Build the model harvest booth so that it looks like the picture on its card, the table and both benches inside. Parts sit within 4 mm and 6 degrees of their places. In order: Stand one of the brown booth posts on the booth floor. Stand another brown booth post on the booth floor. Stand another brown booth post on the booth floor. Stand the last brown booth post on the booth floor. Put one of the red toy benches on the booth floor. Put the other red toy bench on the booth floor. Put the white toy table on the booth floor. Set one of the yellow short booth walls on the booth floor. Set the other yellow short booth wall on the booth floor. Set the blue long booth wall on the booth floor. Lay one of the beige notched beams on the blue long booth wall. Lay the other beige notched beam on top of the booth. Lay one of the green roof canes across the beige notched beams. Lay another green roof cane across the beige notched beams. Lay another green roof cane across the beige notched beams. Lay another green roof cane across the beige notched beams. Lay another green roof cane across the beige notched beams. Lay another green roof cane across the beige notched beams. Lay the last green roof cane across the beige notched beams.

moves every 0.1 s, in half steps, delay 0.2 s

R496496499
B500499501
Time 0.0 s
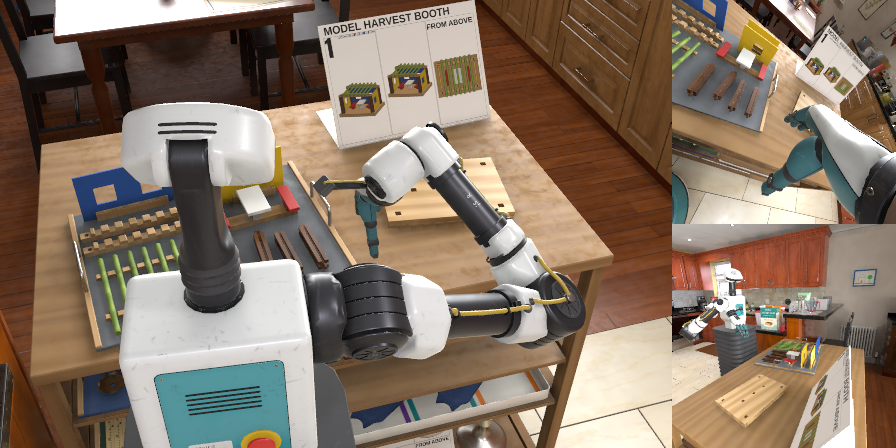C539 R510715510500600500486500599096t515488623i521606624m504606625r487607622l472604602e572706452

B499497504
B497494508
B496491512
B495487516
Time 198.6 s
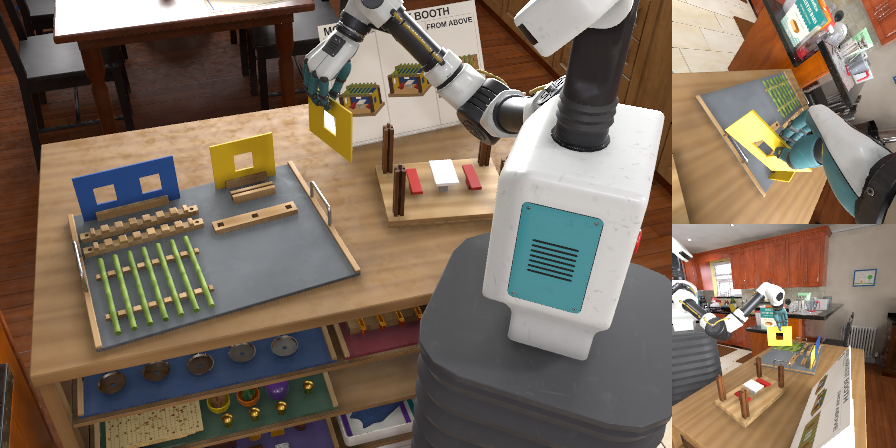C539 R505696593490598514423501437000t515540625i521555626m504553625r487551621l473551609e575686558

B500500421
B500500423
B500500427
B500500432
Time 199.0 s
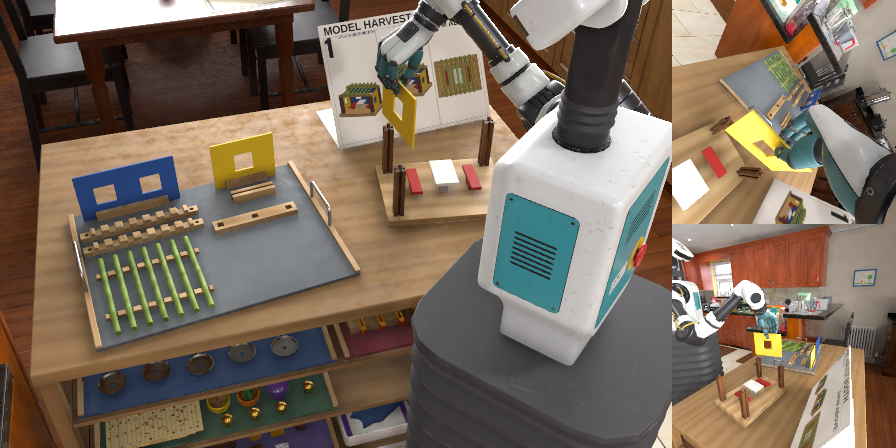C539 R538696603493598516411501454000t515540625i521555626m504553625r487551621l473551609e602686554

B500500438
B500500446
B500500454
B500500462
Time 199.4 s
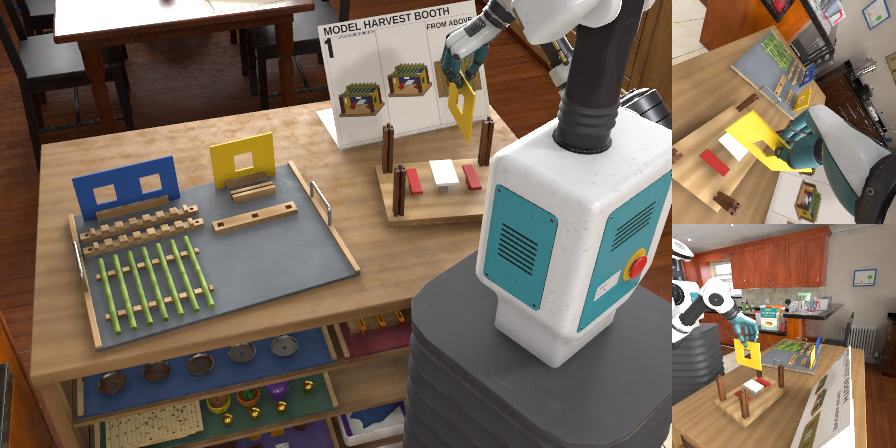C539 R568695606496598517404501472000t515540625i521555626m504553625r487551621l473551609e622686545

B500500473
B500500484
B500500493
hold
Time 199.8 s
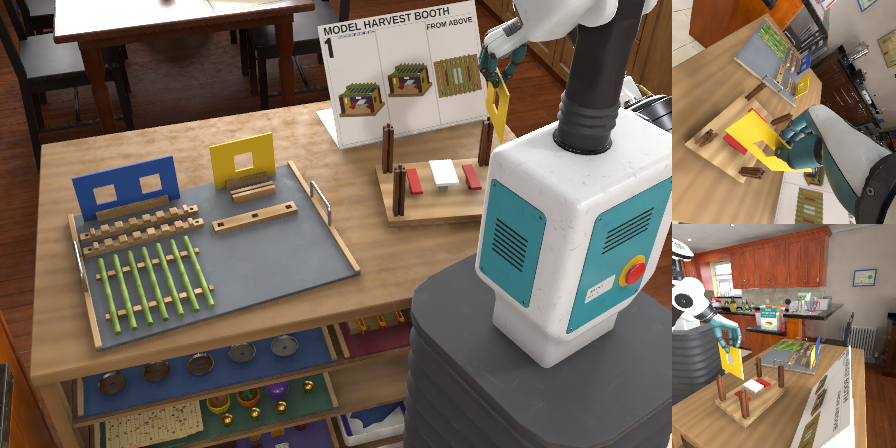C539 R583695605498598517402501481000t515540625i521555626m504553625r487551621l473551609e630686540

hold
R501498496
R504502495502498501500
R508506493502496501500
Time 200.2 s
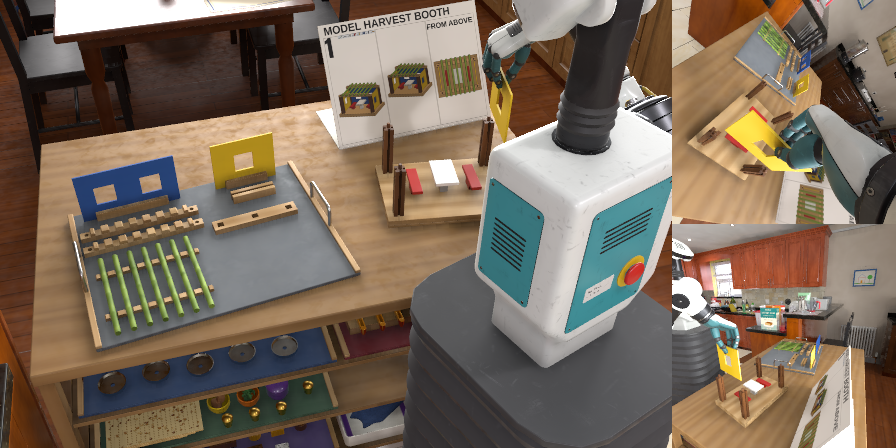C539 R583696605498598517402501481000t515540625i521555626m504553625r487551621l473551609e631686540

R508508493502494501500
R506510492502494501500
R505512494502494501500
R504512495
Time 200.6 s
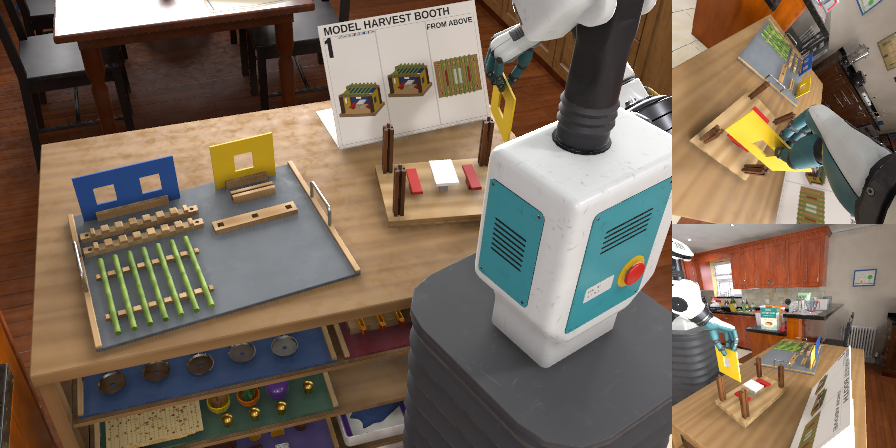C539 R584698604496598518403501477000t515540625i521555626m504553625r487551621l473551609e634686539

R502510497
R500508497
R500508497
R498506496
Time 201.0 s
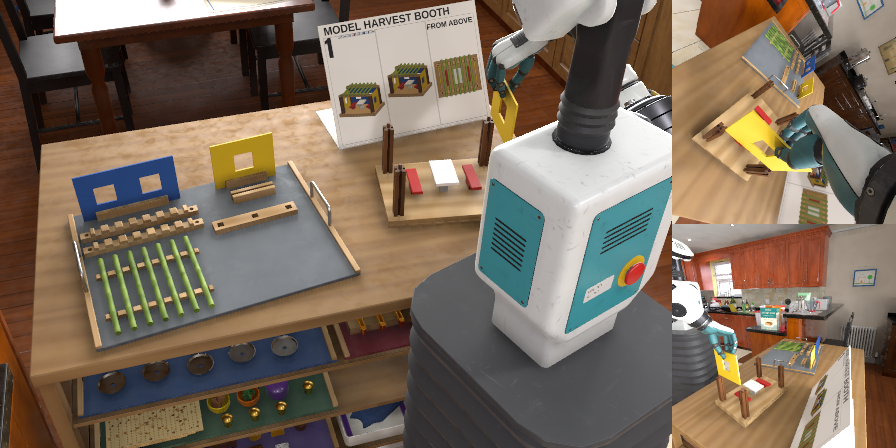C539 R585701604496598519403500476000t515540625i521555626m504553625r487551621l473551609e635687538

hold
hold
Rt498518493i500487494
R500498497
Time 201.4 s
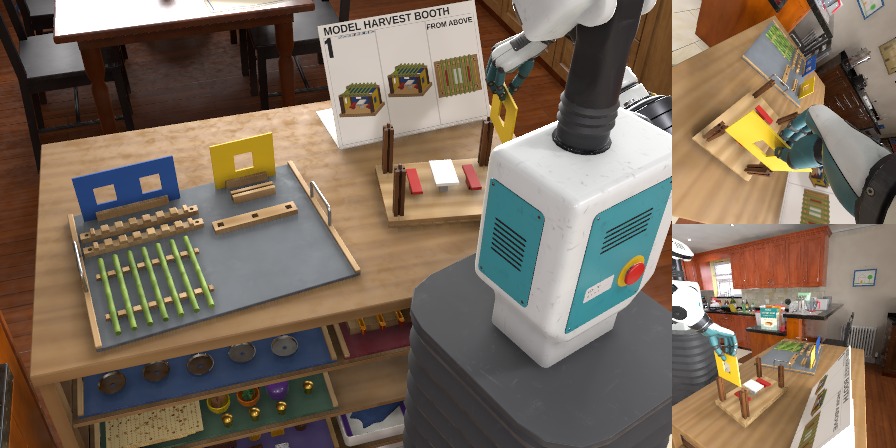C539 R585702604496598519403500476000t515540625i521555626m504553625r487551621l473551609e635687537

hold
hold
hold
hold
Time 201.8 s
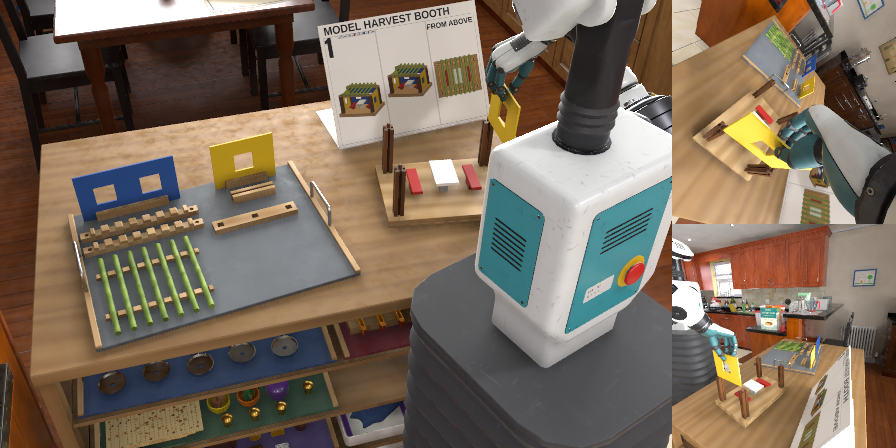C539 R585703604496598518403500476000t515539625i522554625m504553625r487552621l473551609e635687537

R498498496502502501500
R498498496502504501500
R500498497
R500498497
hold
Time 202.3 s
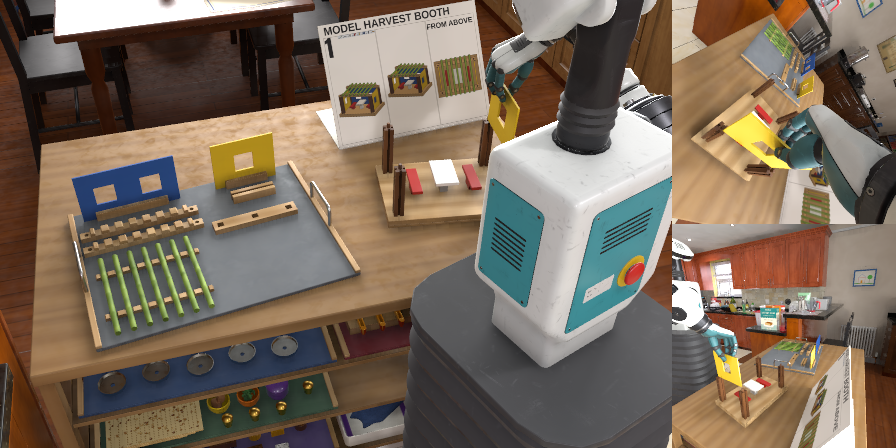C539 R585703604496598519403500478000t515539625i522554625m504553625r487552621l473551609e636688536

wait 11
Rt499519493r501497499
hold
hold
hold
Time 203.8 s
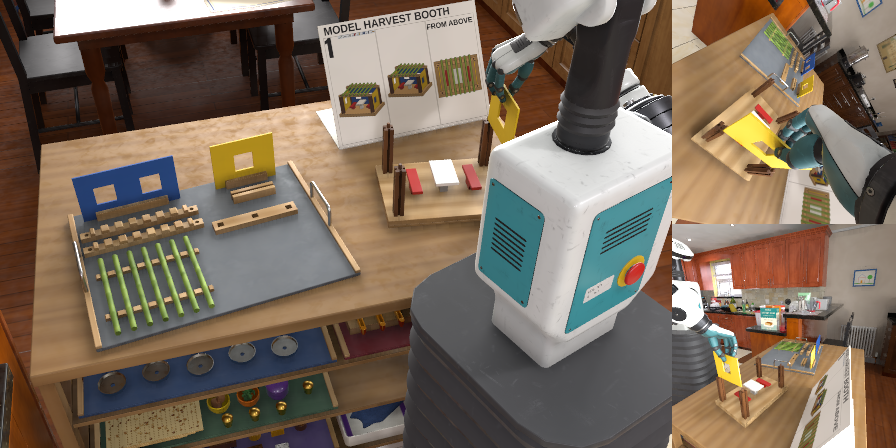C539 R585703604496598519403500478000t515539625i522554625m504553625r488552621l473551609e636688536

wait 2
R500496497501502498500
hold
R497496498501502498500
R497496498501502498500
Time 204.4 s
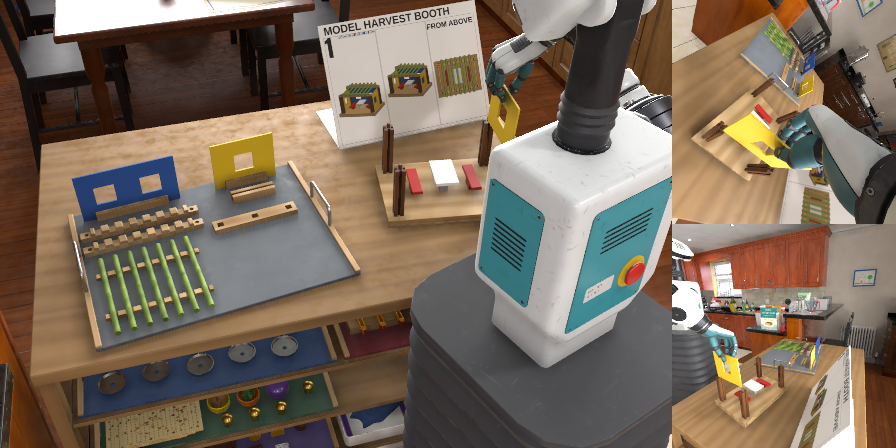C539 R585703604496598520402501478000t515539625i522554625m504553625r488552621l473551609e636688536

R498496496503504500500
R498496496t500519492r500496498
R498494496501504498500
hold
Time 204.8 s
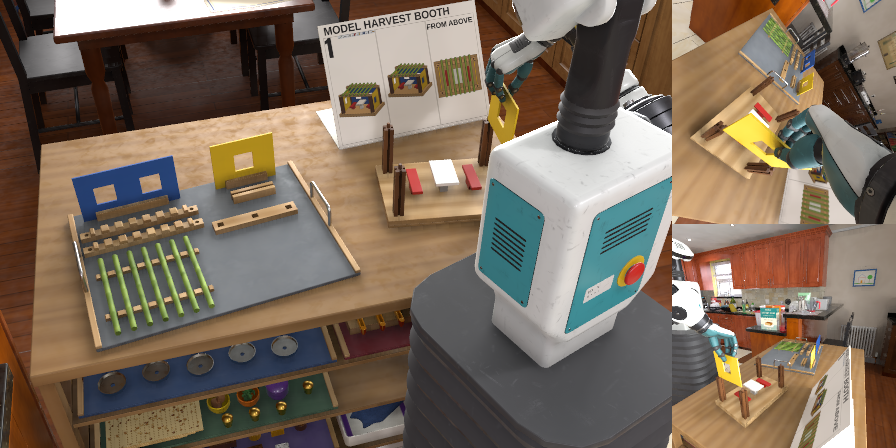C539 R585703604497598521402501481000t515539625i522553625m504553625r488552621l473551609e637688536

R498496499501502498500
R498496499501502498500
R498494496501504498500
hold
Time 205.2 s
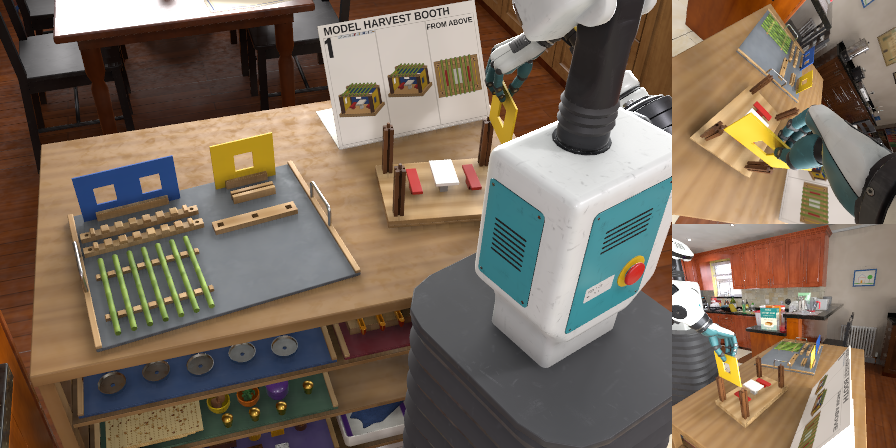C539 R585703604499598521402503482000t515539625i522553625m504553625r487551621l473551609e636689536

R500496497
hold
hold
Rt501523491i497486494m501494497r501496498
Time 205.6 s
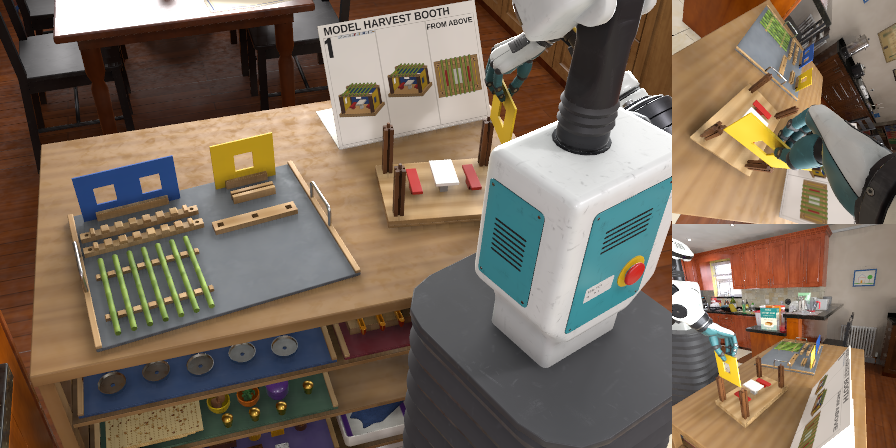C539 R585703604500598522401503484000t515539625i522553625m504553625r487551621l473551609e636689536

R498496496500498500500t502532484i497481490m501491495r501495498
Rt503533483
R498496496501498498500
R498496496501498498500i498480490
hold
